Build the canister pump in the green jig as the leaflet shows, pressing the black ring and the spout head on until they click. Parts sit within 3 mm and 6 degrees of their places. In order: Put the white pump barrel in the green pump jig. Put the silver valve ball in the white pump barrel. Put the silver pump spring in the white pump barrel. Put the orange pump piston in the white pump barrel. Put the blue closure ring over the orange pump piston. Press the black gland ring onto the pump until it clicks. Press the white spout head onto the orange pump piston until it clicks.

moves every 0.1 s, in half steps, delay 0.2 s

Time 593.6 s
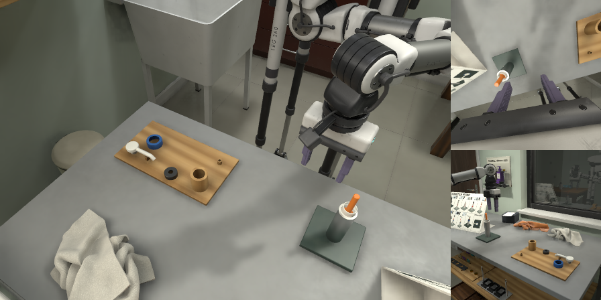C549 R545620340500600500419500559060e621579385

R408520564e453490468
R409520562
R406520563
R404522562
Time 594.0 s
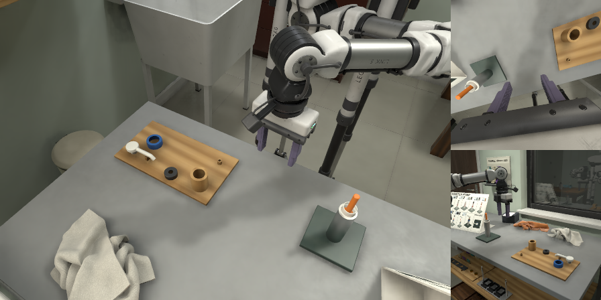C549 R525624353500600500419500559060e611577378

R404524562
R405524560
R403522561
R403520561
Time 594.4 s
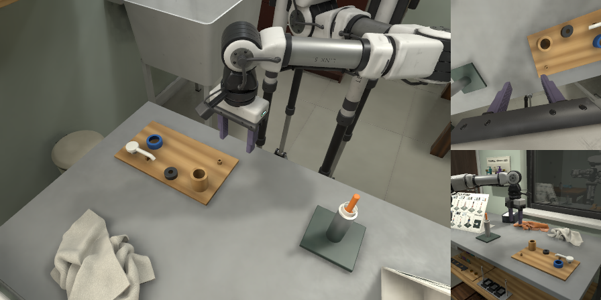C549 R508628365500600500419500559060e600577372

R403518561
R405520560
R406522563
R406522563
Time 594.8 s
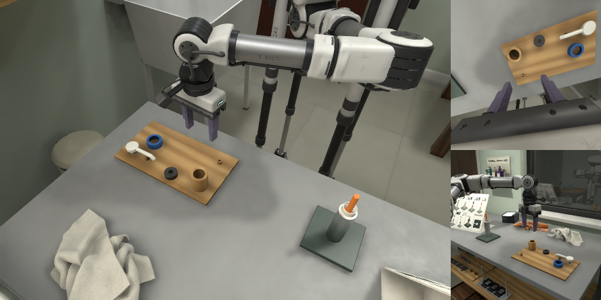C549 R487632377500600500419500559060e579576366

R407522561
R409524557
R413540553
R423558547
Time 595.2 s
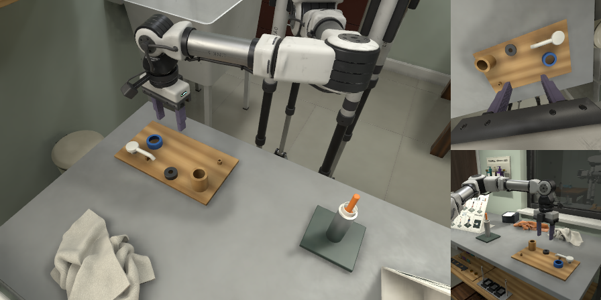C549 R467637390500600500419500559060e557577364

R451572531
R476576517
R493566505
R497552501
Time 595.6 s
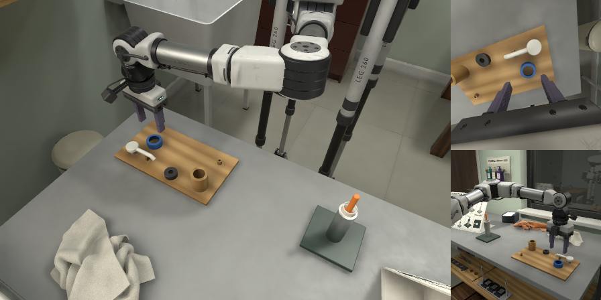C549 R454650399500600500419500559060e539582367

R501536498
R503524499
R500510500
hold
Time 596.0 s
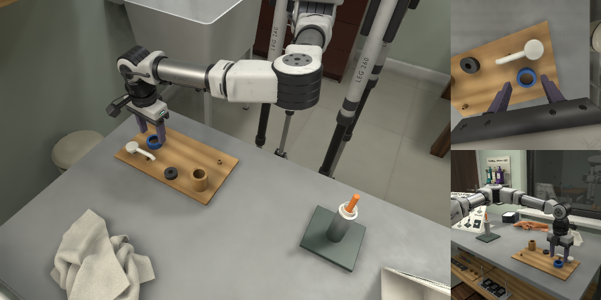C549 R453660399500600500419499559060e537588366

R500500500
hold
hold
hold
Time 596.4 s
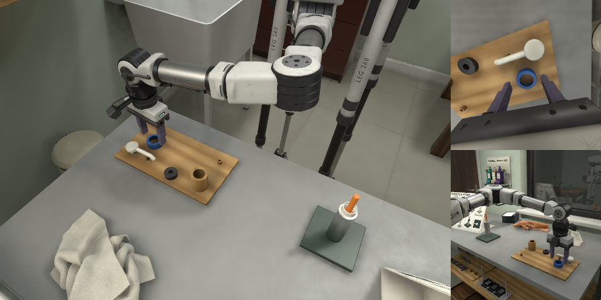C549 R453660399499600500419499559060e537589366

R500502500
R500504500
R500512500
R500518500
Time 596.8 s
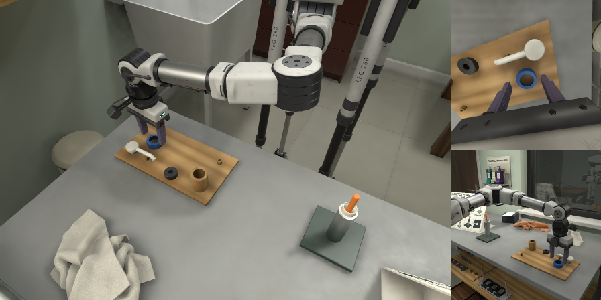C549 R453661399499600500419499559060e537589366

R500520500
R499518502
R499514502
R500508500
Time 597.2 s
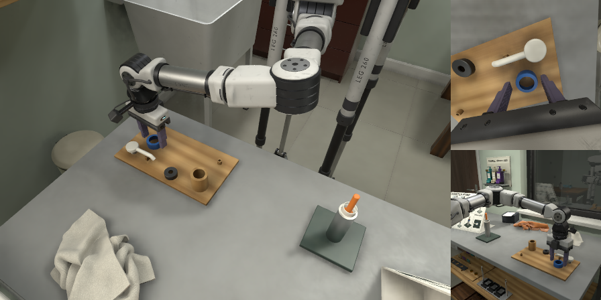C549 R453664399500600500419499559060e536590366

R500504500
hold
hold
hold
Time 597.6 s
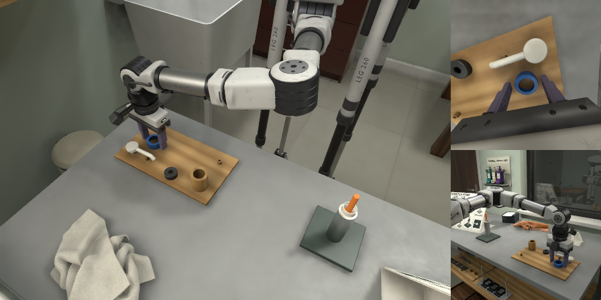C549 R453666399500600500419499559060e536591366

R500500500500500500496
hold
hold
R500500500500500500496
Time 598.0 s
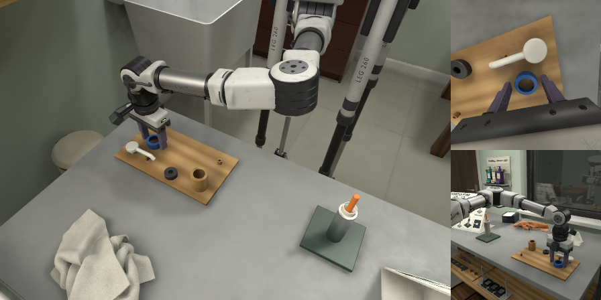C549 R453666399499600500419499559060e536591366

hold
R500500500500500500496
hold
R500500500500500500496
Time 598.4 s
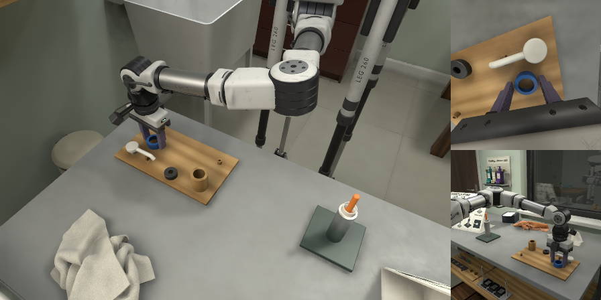C549 R453666399500600500419499559048e536591366

hold
R500500500500500500496
hold
hold
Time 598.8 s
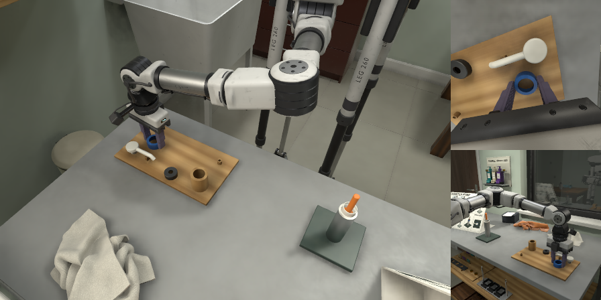C549 R453666399500600500419499559045e536591366

hold
hold
R500496500
R500490500
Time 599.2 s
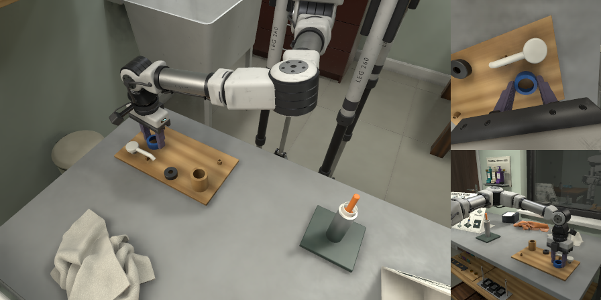C549 R453666399500600500419499559044e536591366

R500480500
R500472500
R500460500
R503452499
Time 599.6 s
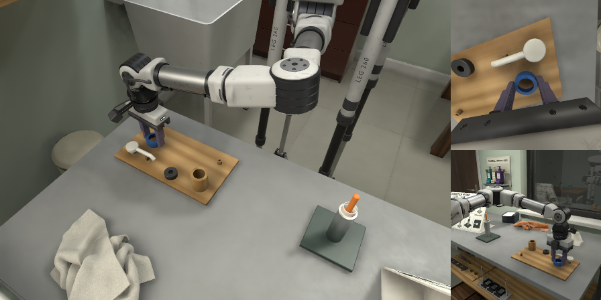C549 R453662399499600500419499559044e536589366

R505444498
R512438495
R521428486
R531424478
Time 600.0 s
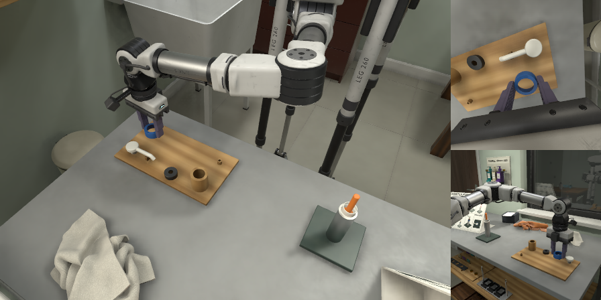C549 R454651399499600500419499559044e539583366

R550426467
R568434458
R580450451
R588464445
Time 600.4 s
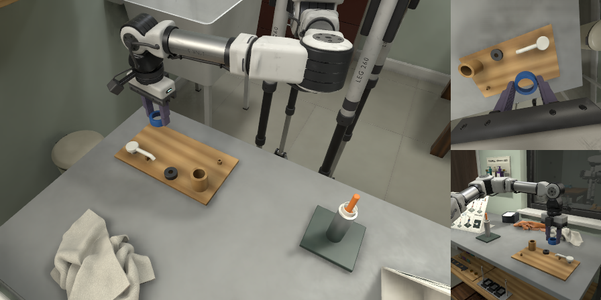C549 R464635392499600500419499559044e551576365

R589472442
R592474441
R592476441
R589476442
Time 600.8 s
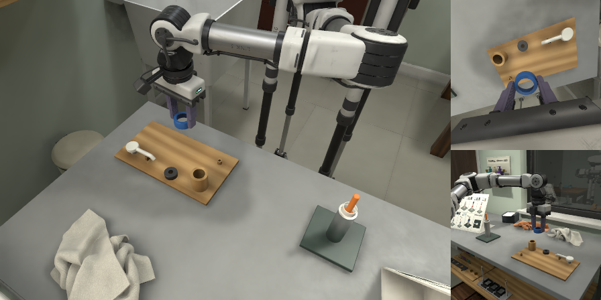C549 R483629380499600500419499559044e573574365

R589476442
R588476443
R590476444
R590476444500500500500
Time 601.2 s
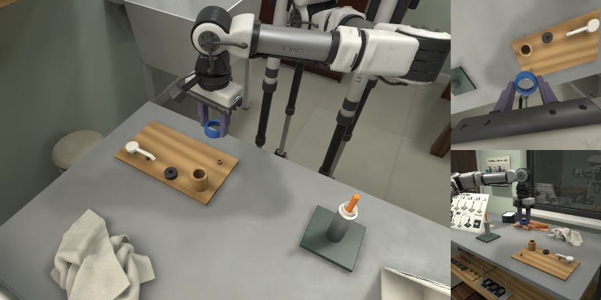C549 R502623368499600501419499559044e592575370

R589476442
R590476440
R591478438
R592478441e557500537
